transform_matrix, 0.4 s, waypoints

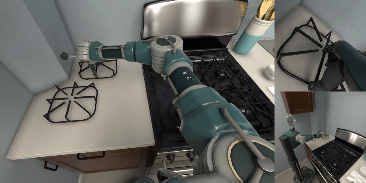R 719 -130 39, 4 -2 -100, 90 -43 4, 61, tips 15 -2 124, 15 105 124, 6 44 74, -10 40 66, -21 39 59. Base. Head -31 52. Camera 119 -41 555, 53 -31 -79, -51 -86 0
matrix: 0.429 0.902 0.038 0.719 0.903 -0.429 -0.022 -0.130 -0.003 0.044 -0.999 0.039; gripper: 0.061; thumb: 0.015 -0.002 0.124; index: 0.015 0.105 0.124; middle: 0.006 0.044 0.074; ring: -0.010 0.040 0.066; little: -0.021 0.039 0.059
base: 0.000 0.000 0.000
head: -0.537 0.908

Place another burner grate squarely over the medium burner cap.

matrix: 0.430 0.902 0.037 0.719 0.903 -0.429 -0.021 -0.130 -0.003 0.043 -0.999 0.038; gripper: 0.044; thumb: 0.017 0.043 0.122; index: 0.017 0.060 0.126; middle: 0.006 0.044 0.071; ring: -0.010 0.040 0.063; little: -0.020 0.039 0.056
